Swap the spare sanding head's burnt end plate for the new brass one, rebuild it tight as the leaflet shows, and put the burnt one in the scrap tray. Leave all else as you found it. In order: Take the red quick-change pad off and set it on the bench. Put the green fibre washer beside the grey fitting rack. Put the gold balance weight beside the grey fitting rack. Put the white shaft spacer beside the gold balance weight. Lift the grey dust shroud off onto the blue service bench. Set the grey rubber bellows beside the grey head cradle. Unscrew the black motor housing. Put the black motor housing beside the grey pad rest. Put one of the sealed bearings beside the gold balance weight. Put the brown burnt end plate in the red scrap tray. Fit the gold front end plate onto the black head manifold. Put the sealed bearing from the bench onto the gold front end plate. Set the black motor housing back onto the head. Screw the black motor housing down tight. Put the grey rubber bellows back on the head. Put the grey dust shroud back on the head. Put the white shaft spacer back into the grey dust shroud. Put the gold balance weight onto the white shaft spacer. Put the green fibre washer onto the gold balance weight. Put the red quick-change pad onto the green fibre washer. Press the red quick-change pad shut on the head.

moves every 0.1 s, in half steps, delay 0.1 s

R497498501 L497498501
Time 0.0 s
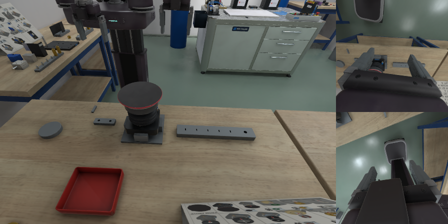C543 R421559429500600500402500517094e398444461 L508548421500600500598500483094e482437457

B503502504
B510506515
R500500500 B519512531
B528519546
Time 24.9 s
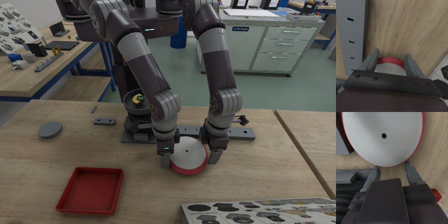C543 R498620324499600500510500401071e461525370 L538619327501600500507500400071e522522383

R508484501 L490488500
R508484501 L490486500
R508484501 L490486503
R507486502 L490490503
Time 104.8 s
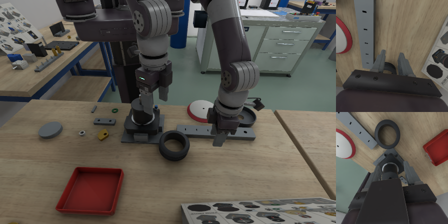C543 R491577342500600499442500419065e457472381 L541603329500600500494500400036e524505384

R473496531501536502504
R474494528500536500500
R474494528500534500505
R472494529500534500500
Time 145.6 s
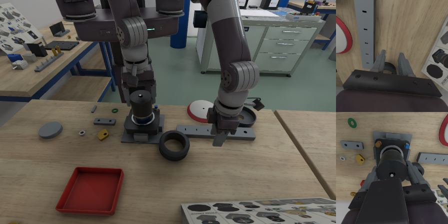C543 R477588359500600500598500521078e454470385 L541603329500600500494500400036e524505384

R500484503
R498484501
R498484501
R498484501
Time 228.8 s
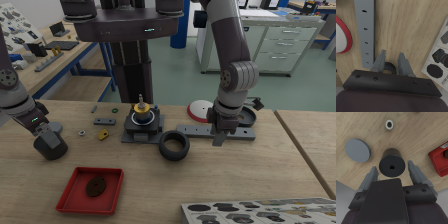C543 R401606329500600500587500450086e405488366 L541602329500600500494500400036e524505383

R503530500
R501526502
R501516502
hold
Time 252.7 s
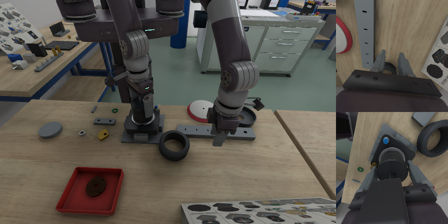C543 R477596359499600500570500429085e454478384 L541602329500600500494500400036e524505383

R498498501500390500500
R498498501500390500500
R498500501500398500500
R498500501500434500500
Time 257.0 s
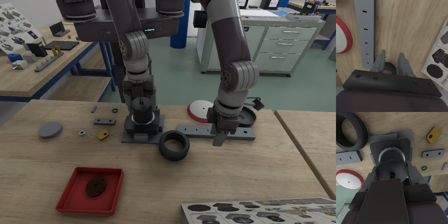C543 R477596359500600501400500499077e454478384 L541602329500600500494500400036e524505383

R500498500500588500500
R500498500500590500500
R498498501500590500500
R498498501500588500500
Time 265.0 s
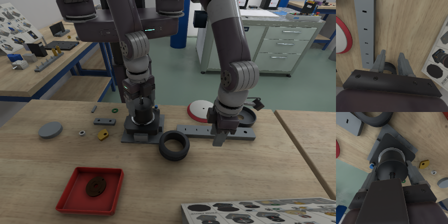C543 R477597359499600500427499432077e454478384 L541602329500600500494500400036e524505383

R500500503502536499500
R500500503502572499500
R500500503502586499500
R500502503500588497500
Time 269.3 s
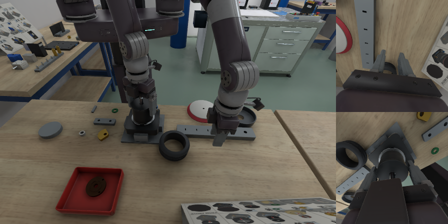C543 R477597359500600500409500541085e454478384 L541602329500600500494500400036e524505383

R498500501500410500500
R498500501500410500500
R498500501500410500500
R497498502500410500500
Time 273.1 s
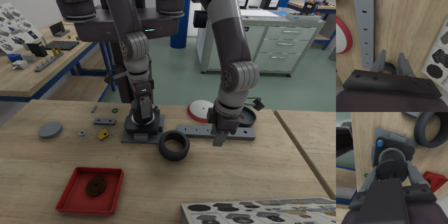C543 R477597359500600500536500407077e454479385 L541603329500600500494500400036e524504383

R497498502500564500500
R498498504500564500500
R498496504500560500500
R498496504500538500500
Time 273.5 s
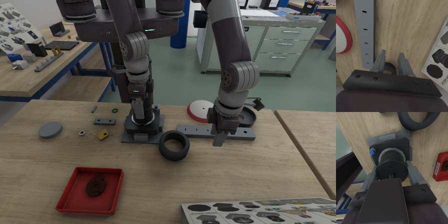C543 R477597359499600500488500401077e454479385 L541603329500600500494500400036e524504383

R498496504500514500500
hold
hold
hold
R498498504500514500500
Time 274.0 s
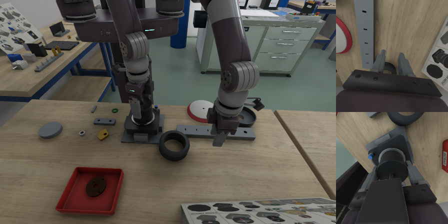C543 R477597359500600500471500404077e454479385 L541603329500600500494500400036e524504383

R497498502500530500500
R497498502500536500500
R497498502500536500500
R497498502500538500500
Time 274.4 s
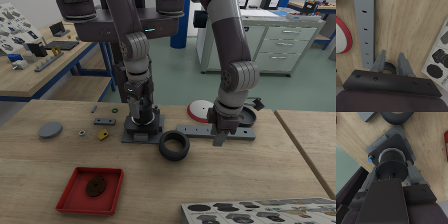C543 R477597359500600500454500411077e454479384 L541603329500600500494500400036e524504384

R497498502500538500500
R497498502500536500500
R498498504500536500500
R498498504500536500500
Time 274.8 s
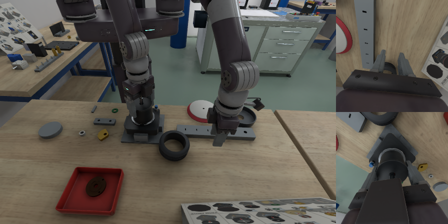C543 R477597359500600500432500427077e454479384 L541603329500600500494500400036e524504384

R498498504500538500500
R498498504500538500500
R498498504500536500500
R498496504500536500500
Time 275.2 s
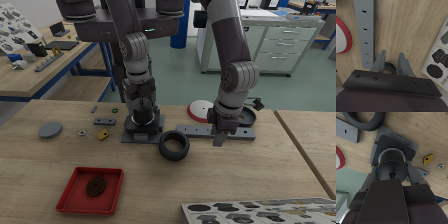C543 R477597359500600500414500449077e454479384 L541603329500600500494500400036e524504383

R498496504500538500500
R498496504500536500500
R500496503500536500500
R498498504500538500500
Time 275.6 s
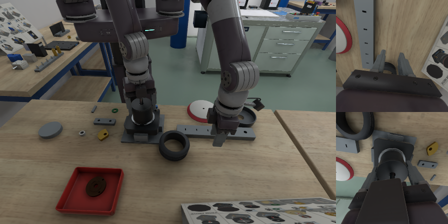C543 R477597359500600501403500474077e454479384 L541603329500600500494500400036e524504383

R498498504500538500500
R498498504500536500500
R498498504500536500500
R500498503500538500500
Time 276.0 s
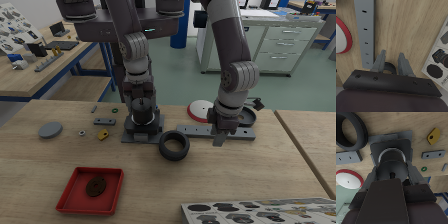C543 R477597359500600501400500501077e454479384 L541603329500600500494500400036e524504383

R500498503500538500500
R500498503500538500500
R500498503500538500500
R500498503500538500500
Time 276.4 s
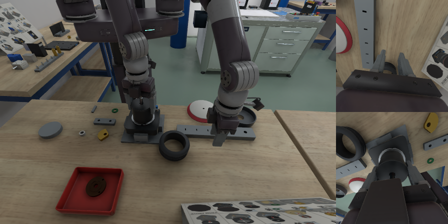C543 R477597359500600501404500528077e454479384 L541602329500600500494500400036e524504383

R498498501500538500500
R498498501500530500500
R498498501500494500500
hold
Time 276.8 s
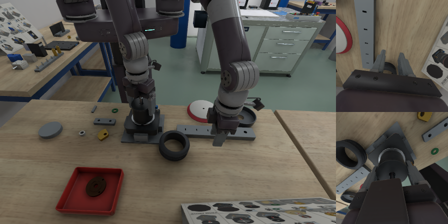C543 R477597359500600501412500548077e454479384 L541602329500600500494500400036e524505384

hold
R498498501
hold
hold
hold
R498498501500500500500
hold
R498498501500502500500
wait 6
R498500501500504500500
hold
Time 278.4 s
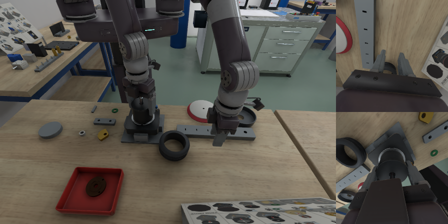C543 R477597359500600501410500544077e454479384 L541602329500600500494500400036e524505383

R498498501500506500500
hold
hold
hold
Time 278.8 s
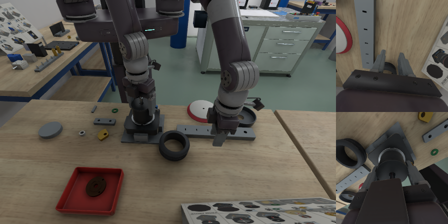C543 R477597359500600501411500545077e454479384 L541603329500600500494500400036e524505383

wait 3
R497498502500504500500
hold
R497500502500504500500
R497500502500504500500
hold
hold
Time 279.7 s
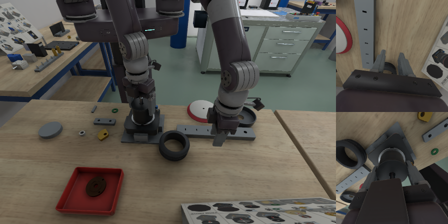C543 R477597359500600501412500547077e454479384 L541602329500600500494500400036e524505383

hold
hold
R500500503500504500500
hold
R500500503500506500500
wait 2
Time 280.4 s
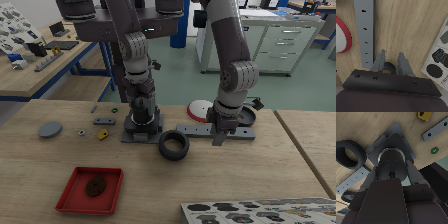C543 R477597359500600501412500548077e454479384 L541602329500600500494500400036e524505383

hold
hold
hold
hold
R498500501500506500500
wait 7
R500500503500508500500
hold
R500498503500510500500
hold
hold
hold
hold
R500498503500504500500
R498498501500502500514
R498498501500500500511
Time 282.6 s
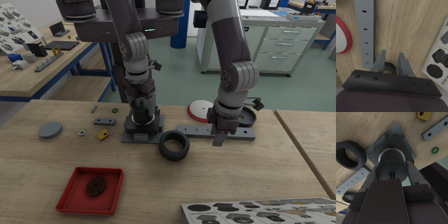C543 R477597359500600501413500549077e454479384 L541602329500600500494500400036e524505383

hold
hold
R498500501
hold
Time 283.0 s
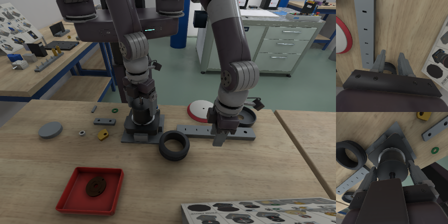C543 R477597359500600501413500549088e454479384 L541602329500600500494500400036e524505383

hold
hold
R500476503 L492492503
R500454503 L486486505
R498428501 L477484506
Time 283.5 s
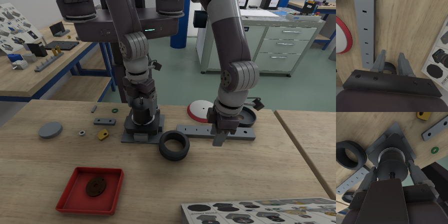C543 R477596359500600501413500549088e454478385 L540602329500600500494500400036e524504383

R496416501500500500494 L471488508501500502504
R473422498500496500500 L467492506
R447440493500490500491 L465498507502500503500
R423468486500486500500 L464502505
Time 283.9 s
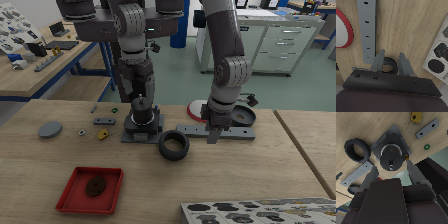C543 R475580359501600500412500548082e448466389 L535600330500600500494500400040e521500383

R409492484501484502491 L462502504502500503500
R402506485501484502500 L462500504
R400510489500484503491 L464500505501500504500
R400510492498482501500 L465500504
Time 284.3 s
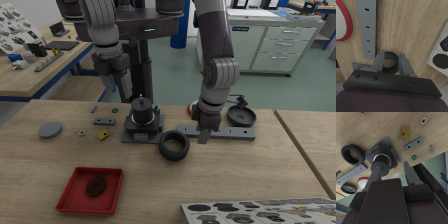C543 R458577355501600501407501538064e437461388 L527601330498600502494502400040e518500383

R404508494498482501491 L465500504501498504504
R404510491500484503500 L464500505
R406516487500484503494 L465500507502500503500
R415532488498484501500 L467502506502500503500
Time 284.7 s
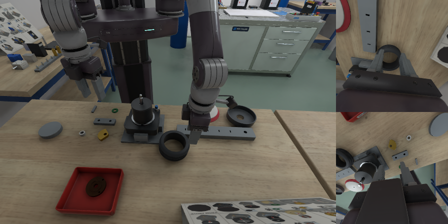C543 R437579353501600500403501526046e427460385 L520601331495600502495502400044e514499382

R429548490498484501500 L467502503502500503500
R449568494500486503500 L467502503501500504500
R469584499500488503500 L468502505
R477590503498490501500 L472510507501500502500
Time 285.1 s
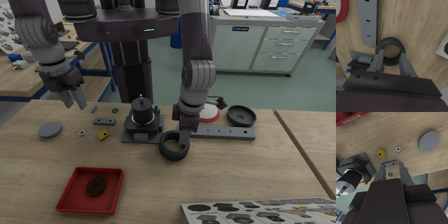C543 R423589350501600500401501515040e419468378 L513602332493600504495504400044e511499382

R478588502498492501497 L477518506501500502500
R481582502498492501500 L485524507
R485572504498494501500 L495524506
R489558506497496500500 L499520506
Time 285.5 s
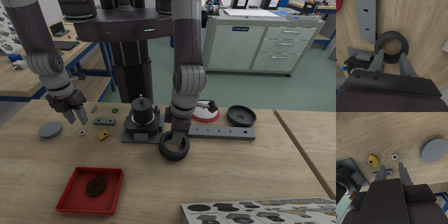C543 R418608350501600501400500508037e417483369 L508606332492600505495504400044e508502381

R492540503497496500500 L501514504
R496520501 L500506503
hold
hold
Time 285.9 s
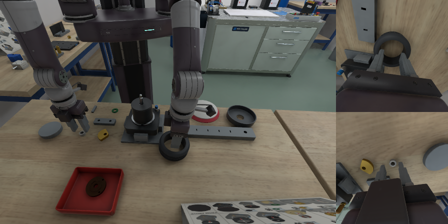C543 R416617350501600500400501505037e415492367 L507609333492600505495504400044e508505381

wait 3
L501498502
R502498503 L504498502
hold
hold
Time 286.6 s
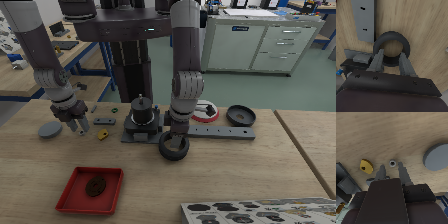C543 R417617350501600500400501505037e415492367 L507609332492600505495504400044e508505381

hold
L501502502
L501506502
L500508503
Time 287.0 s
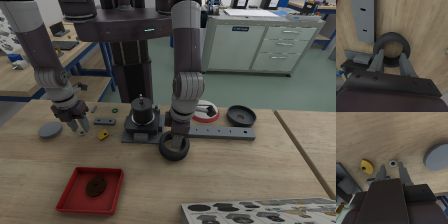C543 R417617350501600500400501505037e416492367 L508610332492600505495504400044e508505381

L498508504
L498508504
L498508504
L498508504
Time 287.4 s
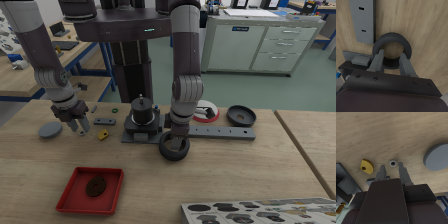C543 R417617350501600500400501505037e416492367 L507612333492600505495504400044e508507381

L498510504
hold
L500502503
hold
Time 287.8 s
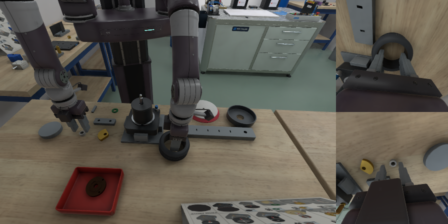C543 R417617350501600500400501505037e416492367 L507614333492600505495504400044e508509381

hold
hold
L501498502501500502508
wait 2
L500498503
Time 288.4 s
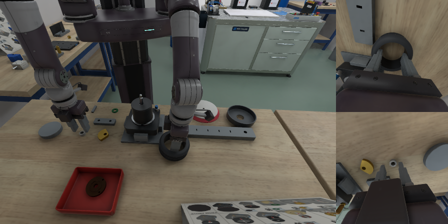C543 R417617350501600500400501505037e416492367 L507614333491599505494505400052e508509381

L500498503499500498506
hold
hold
hold
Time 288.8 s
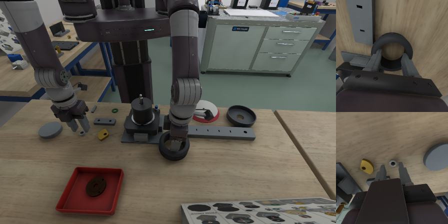C543 R417617350501600500400501505037e416492367 L507614333492600505494504400055e508509381

L501498502498500501509
hold
hold
hold
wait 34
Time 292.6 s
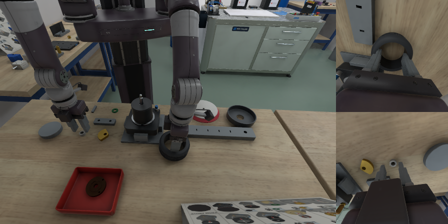C543 R417617350501600500400501505037e416492367 L507614333491600504494504400057e508509381

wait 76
L502488503500500497500
L504480502499500496500
L504474499496500495500
L503474498496498495500
L503472498497498492500
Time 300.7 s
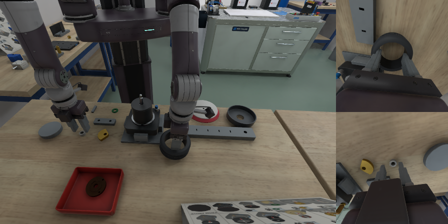C543 R417617350501600500400501505037e416492367 L508611333494600503495503400057e508506381

L503472498497500492500
L504474499498500494500
L504476499496500495500
L503484500
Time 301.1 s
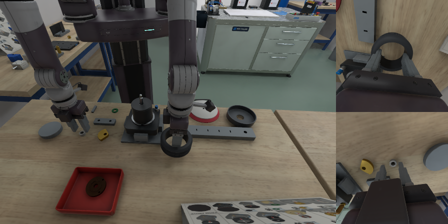C543 R417617350501600500400501505037e416492367 L508605332499600501496501400057e506500382

hold
hold
hold
hold
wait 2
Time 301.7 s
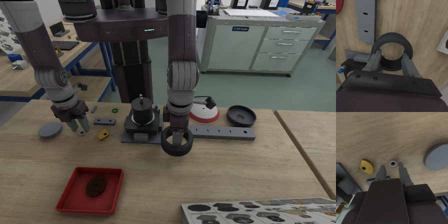C543 R417617350501600500400501505037e416492367 L509604331500600500495500400057e506499382

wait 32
L499486506
L498472507
L493458508
L490448510
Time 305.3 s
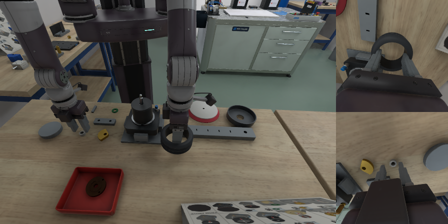C543 R417617350501600500400501505037e416492367 L508600332500600500495500400057e506496383

L490444513
L490444513
L490444513
L490442513
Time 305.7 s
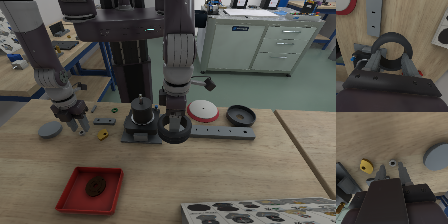C543 R417617350501600500400501505037e416492367 L506589334500600499495499400057e505486386

L490440513
L489440511
L487442513
L484446518
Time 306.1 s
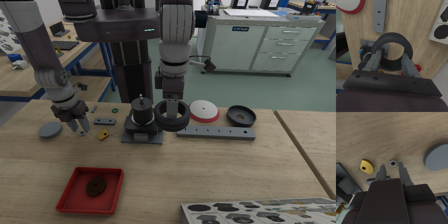C543 R417617350501600500400501505037e416492367 L503577336500600499495499400057e503476390

L474456525
L466468531
L461480535
L460488536
